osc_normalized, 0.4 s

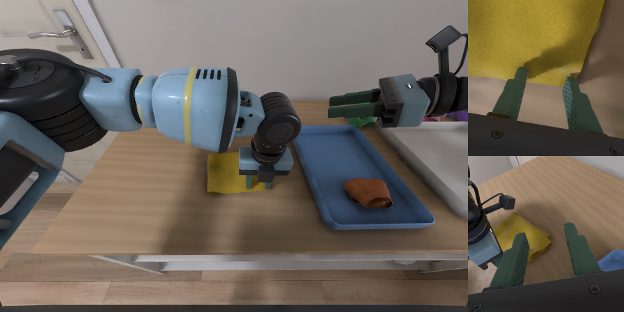R 545 -221 964, 40 83 -38, 90 -43 0, 40. L 461 -65 782, 0 2 -100, 0 -100 -2, 40. Base. Head 0 49. Camera 238 0 1149, 66 0 -75, 0 -100 0

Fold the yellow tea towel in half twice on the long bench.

[0.000, 0.000, 0.000, 0.000, 0.000, 0.000, 0.27, 0.003, 0.005, -0.070, 0.000, 0.000, 0.000, 0.27, 0.000, 0.000, 0.000, 0.000, 0.000]
